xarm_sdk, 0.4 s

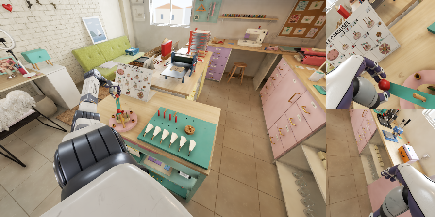R 514 -136 423, 0 0 -100, 96 -29 0, 96, tips 15 -12 123, 21 106 124, 4 106 125, -13 107 122, -28 104 102. L 288 843 202, -1 0 -100, -91 -41 1, 26, tips 15 -26 124, 25 -68 125, 5 -67 125, -10 -43 56, -22 -42 51. Head 51 42. Camera 102 65 719, 47 58 -67, 77 -63 0
right.set_servo_cartesian([513.8, -136.3, 422.8, 179.8, -0.1, 72.9])
right.set_gripper_position(850)
right.move_thumb(15.0, -11.9, 123.1)
right.move_index(21.1, 105.6, 124.2)
right.move_middle(4.0, 106.2, 125.3)
right.move_ring(-12.5, 106.7, 121.6)
right.move_little(-28.1, 104.4, 102.2)
left.set_servo_cartesian([288.4, 842.6, 201.8, 179.7, 0.0, -65.6])
left.set_gripper_position(234)
left.move_thumb(15.1, -26.0, 124.3)
left.move_index(24.6, -67.8, 125.5)
left.move_middle(5.4, -67.0, 125.0)
left.move_ring(-9.7, -42.8, 55.9)
left.move_little(-21.8, -41.8, 50.7)
head.move(50.8, 42.0)

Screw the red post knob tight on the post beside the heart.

right.set_servo_cartesian([514.1, -136.7, 422.6, 179.8, -0.1, 72.9])
left.set_servo_cartesian([288.7, 842.2, 202.3, 180.0, -0.1, -18.1])
left.set_gripper_position(250)
left.move_thumb(15.2, -25.5, 124.3)
left.move_index(23.6, -68.8, 125.5)
left.move_middle(6.4, -68.4, 125.0)
left.move_ring(-9.6, -41.1, 60.6)
left.move_little(-21.7, -40.5, 56.6)
